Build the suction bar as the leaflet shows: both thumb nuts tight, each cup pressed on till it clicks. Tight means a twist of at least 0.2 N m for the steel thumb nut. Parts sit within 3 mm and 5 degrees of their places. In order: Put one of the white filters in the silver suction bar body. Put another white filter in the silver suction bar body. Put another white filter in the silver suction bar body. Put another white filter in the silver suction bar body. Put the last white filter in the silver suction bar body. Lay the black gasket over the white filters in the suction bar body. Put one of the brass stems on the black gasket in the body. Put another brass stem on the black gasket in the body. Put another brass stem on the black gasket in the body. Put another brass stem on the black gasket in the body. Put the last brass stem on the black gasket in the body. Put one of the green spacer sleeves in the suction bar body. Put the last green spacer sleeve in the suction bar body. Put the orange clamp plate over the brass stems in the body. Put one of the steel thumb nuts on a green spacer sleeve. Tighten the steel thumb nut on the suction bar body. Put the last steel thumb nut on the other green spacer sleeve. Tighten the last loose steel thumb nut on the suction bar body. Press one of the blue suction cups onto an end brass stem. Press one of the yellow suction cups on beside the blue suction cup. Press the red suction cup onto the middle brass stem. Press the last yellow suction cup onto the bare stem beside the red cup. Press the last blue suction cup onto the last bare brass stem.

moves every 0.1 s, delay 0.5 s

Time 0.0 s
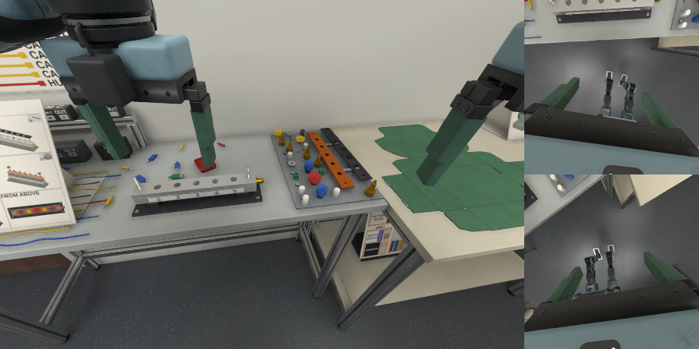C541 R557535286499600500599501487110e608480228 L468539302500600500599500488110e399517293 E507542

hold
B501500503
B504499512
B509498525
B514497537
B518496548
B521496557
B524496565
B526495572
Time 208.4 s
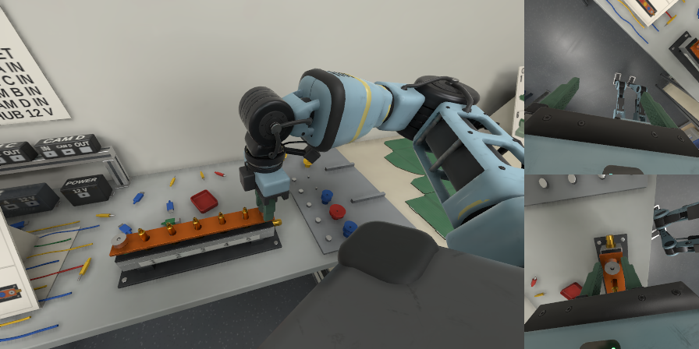C540 R501586321500600500554500416034e576536338 L400539234500600500577500564110e381519168 E460540

R500500500499444500500e500501500
R500500500500443500500
R500500500500443500500
R500501500500448500500
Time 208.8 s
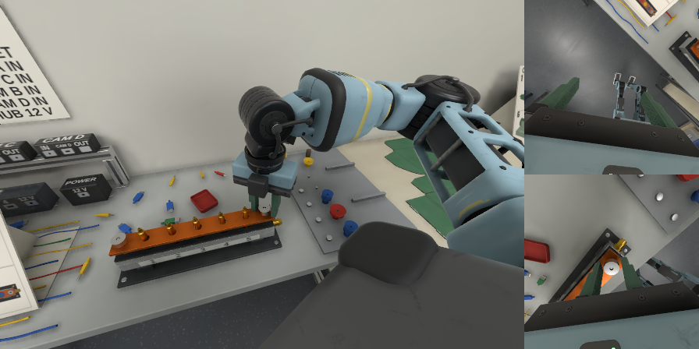C540 R501586321500600500596500473034e576536338 L400539234500600500577500564110e381519168 E460540

R499500500500467500500
R500500500500488500500e501498500
hold
hold
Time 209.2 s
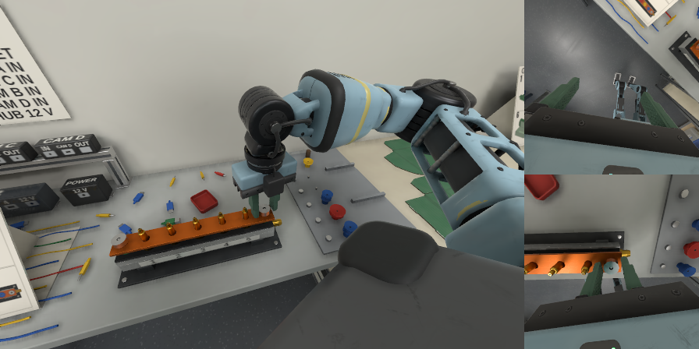C540 R501586321500600500578500562034e576539339 L400539234500600501577500564110e381519168 E460540

R500500500500523500479
R500500500500546500500
R500500500500556500500e499496499
R500500501500556500500 Le500500501
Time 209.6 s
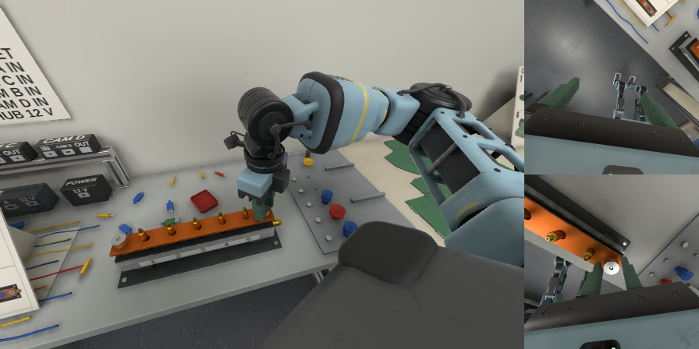C540 R501586321500600500548501588034e576539339 L400539234500600500577500564110e381519168 E460540

R500500501500556500500e501494500
R500500501500557499500
R500500501500557499500
R500500501500557499500
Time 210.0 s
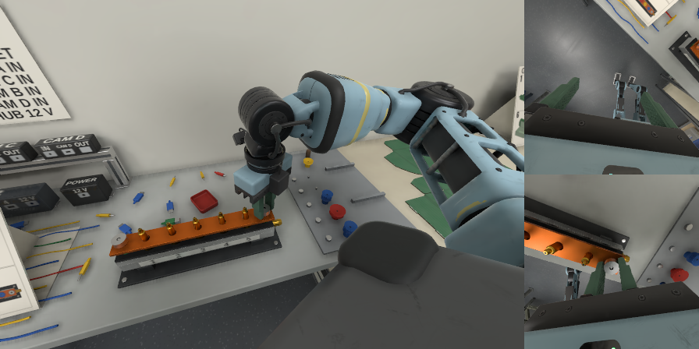C540 R501586321500600499580501560024e576539339 L400539234500600501577500564110e381519168 E460540

R500500501501557499500e500496500
R500500501500556499500
R500500501500556500500
R500500501500557500500e500498501
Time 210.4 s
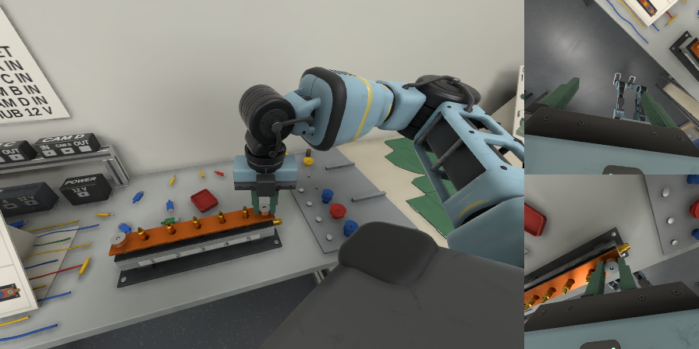C540 R501585321499600499600501491023e576536338 L400538234500600500577500564110e381519168 E460540

R500499501500556500500
R500499501500557500500e500495498
R500499501500556499500
R500499501500556499500
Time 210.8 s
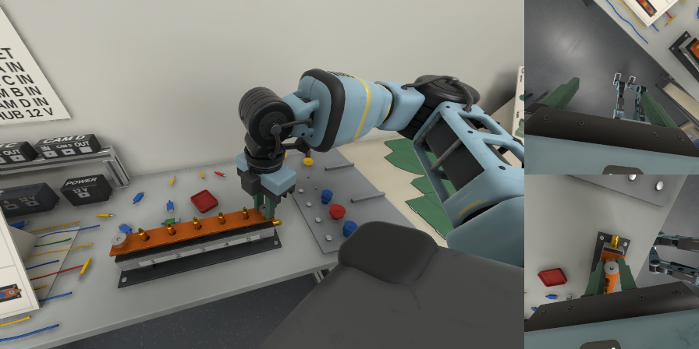C540 R501586321500600500560500420023e576537338 L400539234500600501577500564110e381519168 E460540

R500499501501556499500e500496500
R500499501501557500500
R500499501501557500500
R500499501500556499500e500496500
